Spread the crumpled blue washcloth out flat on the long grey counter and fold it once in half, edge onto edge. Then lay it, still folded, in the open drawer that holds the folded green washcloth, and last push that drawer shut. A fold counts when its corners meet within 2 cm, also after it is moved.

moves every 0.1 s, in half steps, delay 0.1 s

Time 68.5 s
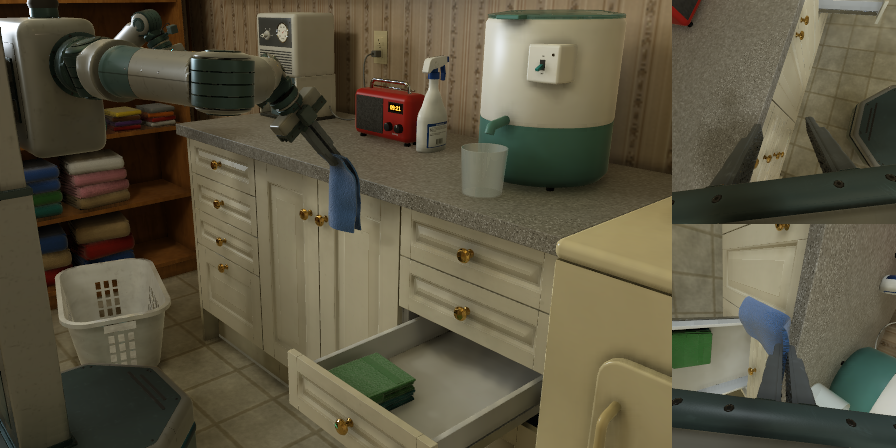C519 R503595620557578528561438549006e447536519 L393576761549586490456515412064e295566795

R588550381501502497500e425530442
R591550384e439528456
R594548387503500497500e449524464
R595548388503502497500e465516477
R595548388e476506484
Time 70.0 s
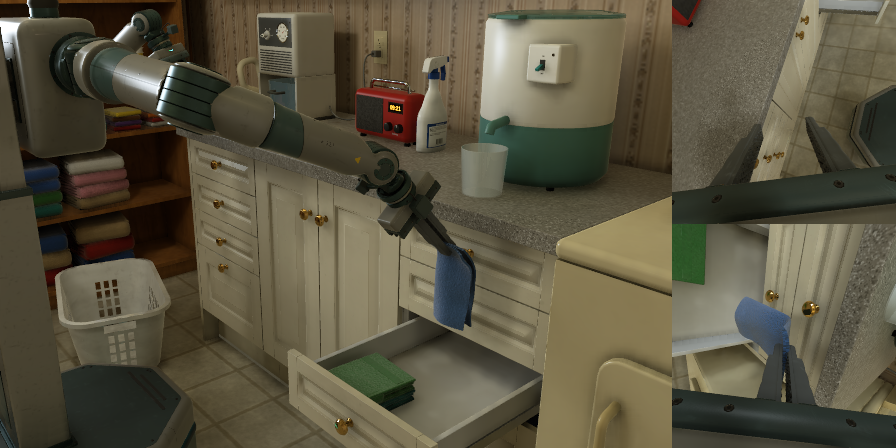C519 R558625556560574531559433546006e442540515 L393576761549586490456515412064e295566795

R525508471
hold
hold
hold
R498496501
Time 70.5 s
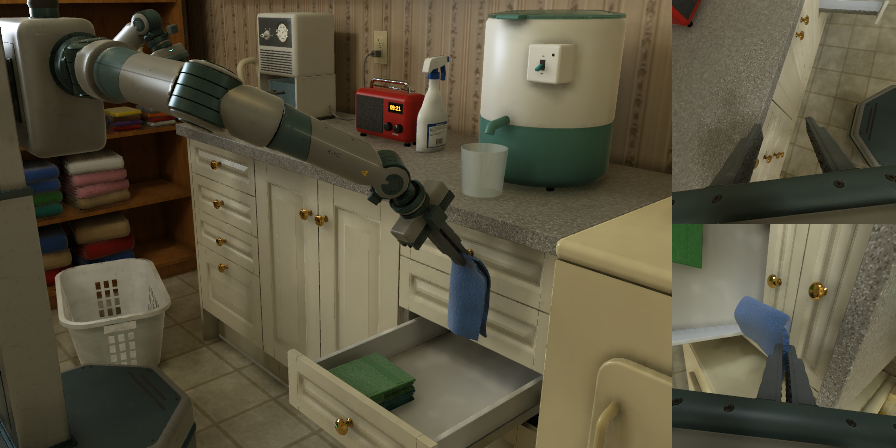C519 R561626553561574530558433546006e445539517 L393576761549586490456515412064e294566795

hold
hold
hold
R496500501 L497502499
R496512501e503518501 L497514499e502520499
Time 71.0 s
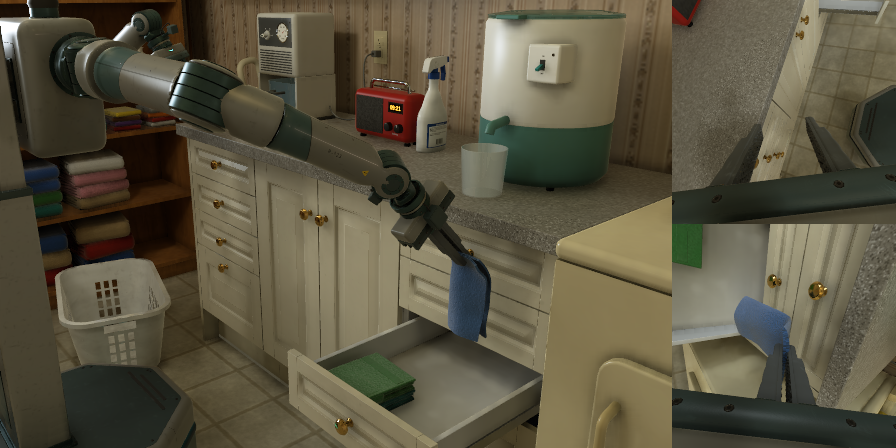C519 R561626553561574530558433546006e445539517 L393576761549586490456515412064e295566795

R498530501e503536501 L497534499e502538499
R498548501e503552503 L496552501e500556500
R498560501e506558504 L498562501e497562499
R498564501e507558506 L498564501e497564499
R497556499e503558503 L498558501e500560500
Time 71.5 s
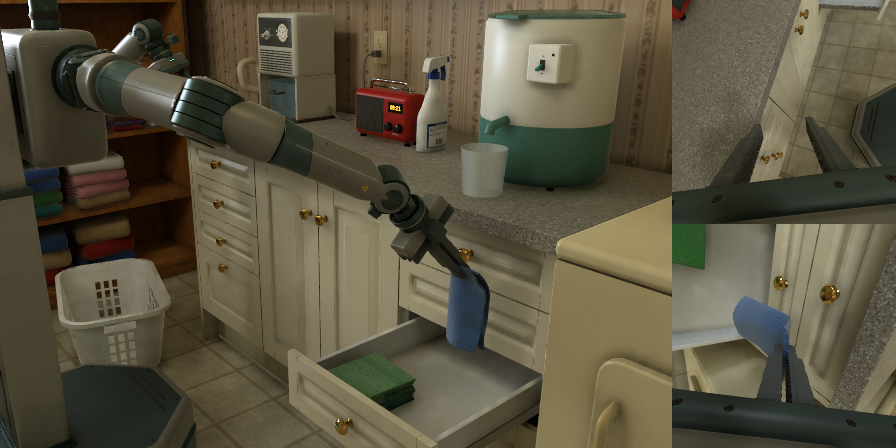C519 R561636553561574530558433546006e445548517 L393586761549586490456515412064e294575795

R497538499e499552498 L496542501e504548500
hold
L496506500
hold
hold
